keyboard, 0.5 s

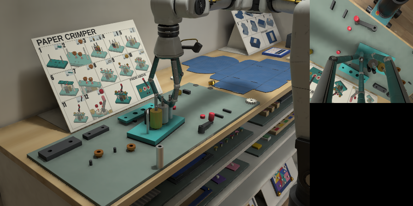R 39 405 929, 2 100 1, -63 2 -78, 13, tips 0 -14 199, 12 7 199, -9 5 199. Base. Camera 485, 0 40 92, 100 1 0

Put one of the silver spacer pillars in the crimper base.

> r1 s1 z20 thumb 0 -18 2 index 17 11 3 middle -19 14 4
